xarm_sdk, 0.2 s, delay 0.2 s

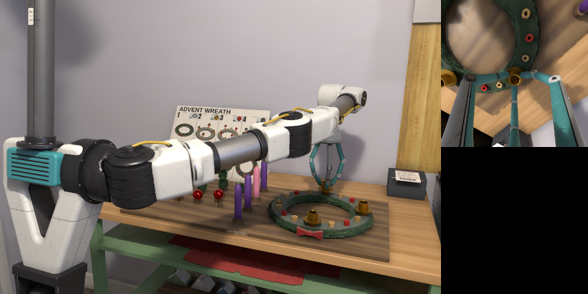R 715 -501 922, 0 0 -100, 97 23 0, 26, tips 0 -20 198, 16 11 199, -16 9 199. Base. Camera -540 -656 1371, 89 38 -25, 39 -92 -1
arm.set_servo_cartesian([715.0, -501.4, 922.4, -179.9, 0.2, 103.0])
arm.set_gripper_position(127)
arm.move_thumb(0.0, -20.4, 198.0)
arm.move_index(16.0, 10.7, 198.8)
arm.move_middle(-16.3, 9.4, 198.6)
base.move(0.0, 0.0, 0.0)

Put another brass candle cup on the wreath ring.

arm.set_servo_cartesian([715.0, -502.2, 922.4, -180.1, 0.3, 162.2])
arm.set_gripper_position(129)
arm.move_thumb(0.0, -19.5, 198.0)
arm.move_index(15.1, 8.9, 198.2)
arm.move_middle(-17.2, 10.0, 197.7)
